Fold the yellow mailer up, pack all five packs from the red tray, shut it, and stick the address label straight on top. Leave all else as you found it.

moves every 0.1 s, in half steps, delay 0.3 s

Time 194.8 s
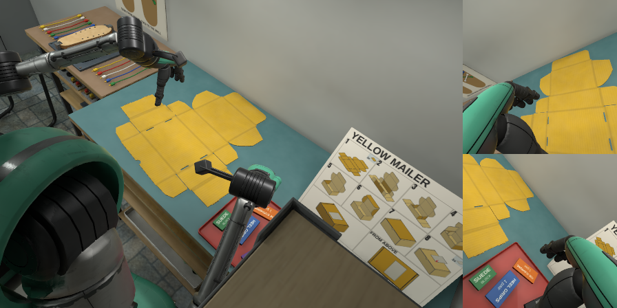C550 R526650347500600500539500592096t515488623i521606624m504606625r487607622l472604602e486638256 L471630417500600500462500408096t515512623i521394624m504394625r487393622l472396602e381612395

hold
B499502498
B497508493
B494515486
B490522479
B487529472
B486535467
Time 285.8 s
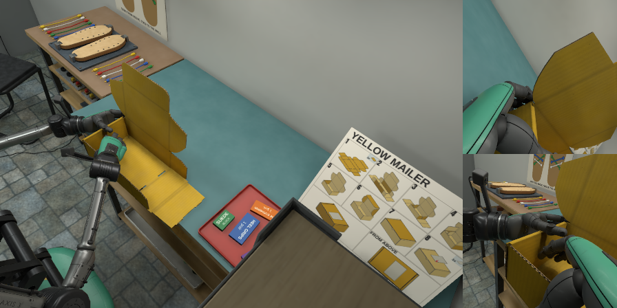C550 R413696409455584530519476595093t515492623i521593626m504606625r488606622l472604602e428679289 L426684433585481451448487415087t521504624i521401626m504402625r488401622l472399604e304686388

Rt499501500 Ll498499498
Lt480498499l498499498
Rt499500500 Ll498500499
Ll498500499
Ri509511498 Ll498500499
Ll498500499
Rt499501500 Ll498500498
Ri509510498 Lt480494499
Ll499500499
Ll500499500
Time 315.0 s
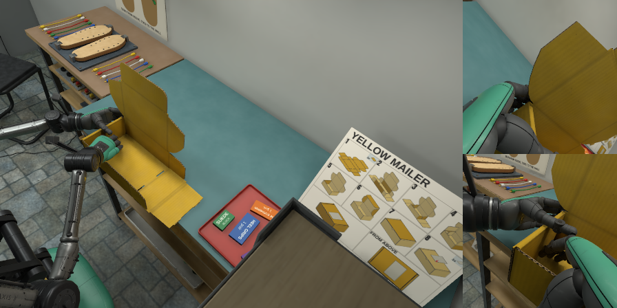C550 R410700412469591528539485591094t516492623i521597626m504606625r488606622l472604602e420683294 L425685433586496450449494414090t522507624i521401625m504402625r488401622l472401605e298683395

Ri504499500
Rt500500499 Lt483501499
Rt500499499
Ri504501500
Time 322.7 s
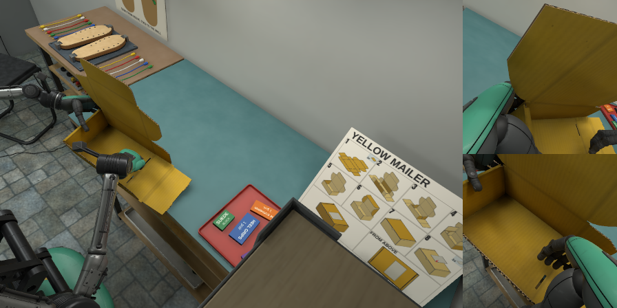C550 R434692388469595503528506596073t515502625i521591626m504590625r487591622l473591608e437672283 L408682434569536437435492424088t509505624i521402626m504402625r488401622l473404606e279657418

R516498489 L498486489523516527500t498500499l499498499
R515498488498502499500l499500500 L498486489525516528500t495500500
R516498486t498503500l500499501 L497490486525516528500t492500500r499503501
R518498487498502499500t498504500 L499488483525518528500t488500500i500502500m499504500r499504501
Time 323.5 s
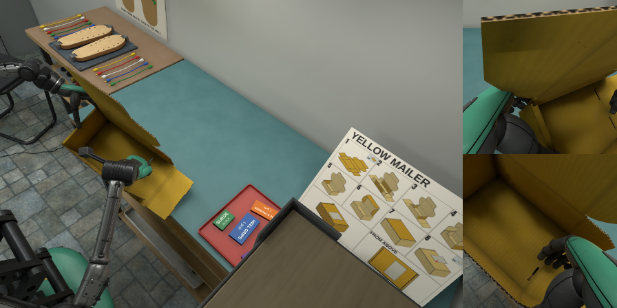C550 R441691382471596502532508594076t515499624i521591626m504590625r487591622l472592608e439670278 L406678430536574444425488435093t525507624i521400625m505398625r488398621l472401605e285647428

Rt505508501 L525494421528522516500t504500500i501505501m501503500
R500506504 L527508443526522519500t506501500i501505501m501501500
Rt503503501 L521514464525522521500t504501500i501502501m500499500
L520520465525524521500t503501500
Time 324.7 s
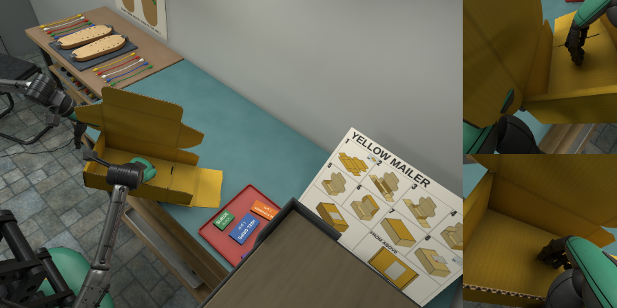C550 R445690380471595504533506594074t508501623i521591626m504591625r487591622l472592608e439669275 L414682408494599491408491462090t516506624i520399625m504402625r487401622l472401605e315651431

Rt523511503
R501500503492504495500t514509501 L500472504510502514500
Rt499499500 Li499496499
Rt497499499 Lt500500499i499495499
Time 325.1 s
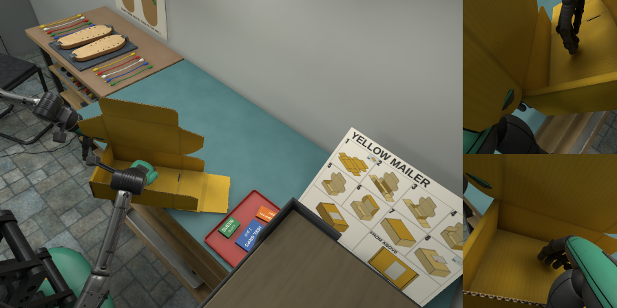C550 R445691379468595506531504595078t503498623i521591626m504591625r487591622l472592608e438670272 L415694407497600491407494463088t515506625i521404626m504402625r487401622l472401605e311654430

R498498499t496498499 Li499495499
R498498499t497499499
Lt499501499
Rt499500500
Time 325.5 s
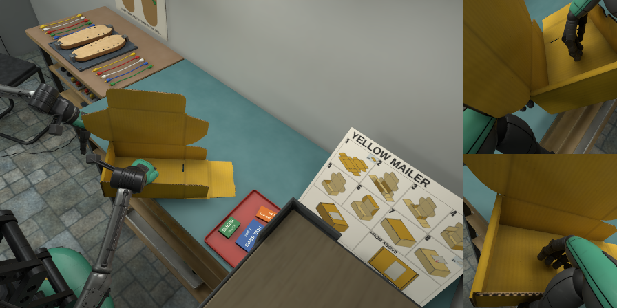C550 R445691379469595505532505595071t519505625i521591626m504591625r487591622l472592608e439669274 L415687408496600493407494463085t516504625i522404626m504402625r487401622l472401605e314653430

Rt499500500 L499504502t499501500
R499502497 L497512508
R500506496 L492522512
R500506496 L490526512499500497500
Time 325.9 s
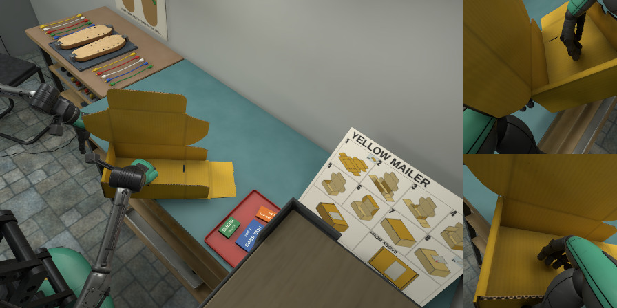C550 R445691379470595505532505595072t515503624i521591626m504591625r487591622l472592608e439669274 L415687408495600494407493464087t515504624i521402626m504402625r487401622l472401605e315653430

R510504492499494502500 L480518516
R537502483501482506500 L459500524
R560500477505474510500 L439484532
R568498475506470513500 L432478540497500501500
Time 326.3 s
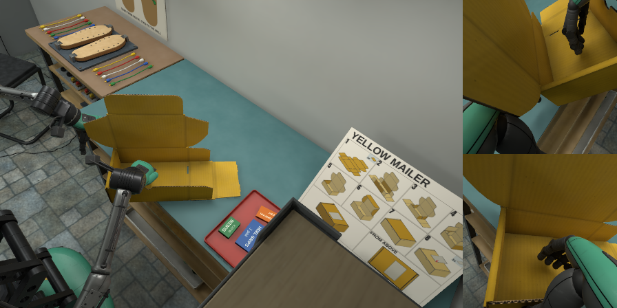C550 R445692379470595505532505595073t515503624i521591626m504591625r487591622l472592608e439669273 L414691410495600494407493464088t515505624i521402626m504402625r487401622l472401605e312654430

R567498481504472512500 L434474551493500503500
R564502493504474509500 L442468565489500502500
R561506501504476509500 L449460576486498503500
R560506503504478509500 L449458579485498505500
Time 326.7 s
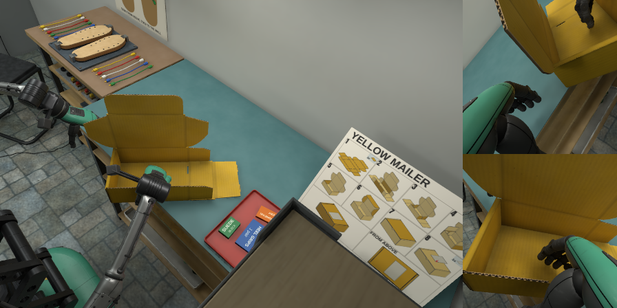C550 R456692374463593501515505599073t515503624i521591626m504591625r487591622l472592608e442666273 L402689417496600493407494464088t515505624i521402626m504402625r487401622l472401605e299648431

R551504502503482507500 L453460562483498501500
R529502499501490503500 L460468522481492493500
R510498499 L466478486478486486500
R502498497500500500500 L471480467477484483500
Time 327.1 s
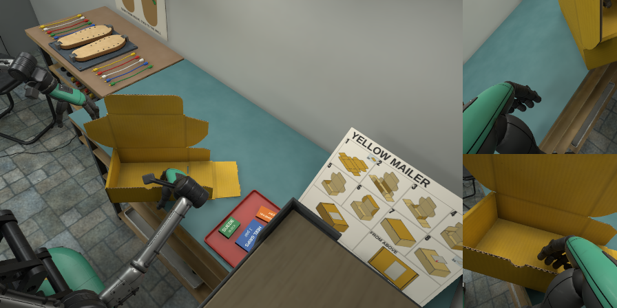C550 R469693373456590497496502600073t515503624i521591626m504591625r487591622l472592608e447663283 L390681432494599484408488464088t515505624i521402626m504402625r487401622l472401605e286638432

L480484468481486485500
R500500500 L490492482488492492500
hold
hold
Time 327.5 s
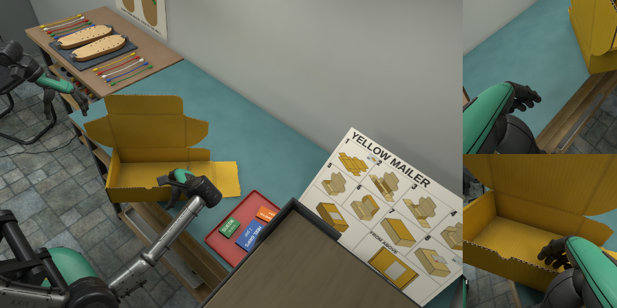C550 R473693373454589495492501600073t515503624i521591626m504591625r487591622l472592608e448661287 L383675431504595469410490458088t515505624i521402626m504402625r487401622l472401605e274628428

hold
hold
hold
L497498498
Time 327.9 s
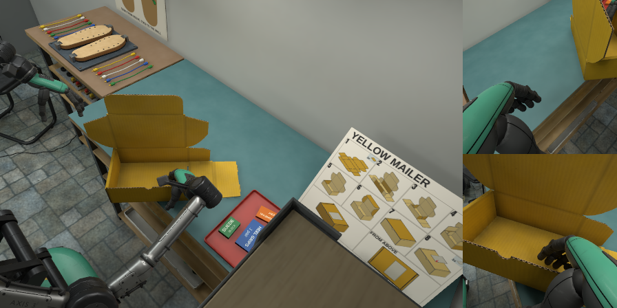C550 R473693373454589495492501600073t515503624i521591626m504591625r487591622l472592608e448661287 L382674429509593464411491455088t515505624i521402626m504402625r487401622l472401605e271625427

hold
hold
R506498499t500502500m500499500r500499500l500499501
R510498499500498500500t500506500i500496500m500495500r500495500l500495501
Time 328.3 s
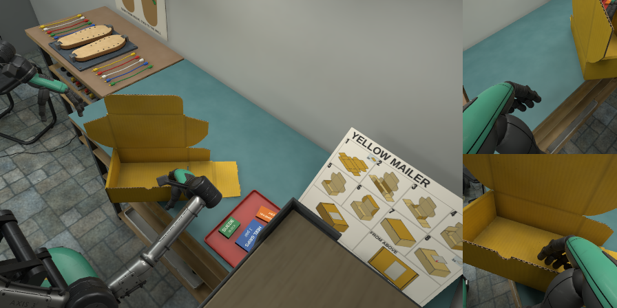C550 R473693373454589495492501600073t515503624i521591626m504591625r487591622l472592608e448661287 L382674429509593464411491455088t515505624i521402626m504402625r487401622l472401605e271625427

R512498500t500506500
R512500500t500506500i500496500m500495500r500495500l500494500
Rt500505500i500496500m500495500r500495500l500495500
R503500499t500505500i500496500m500495500r500495500l500495500
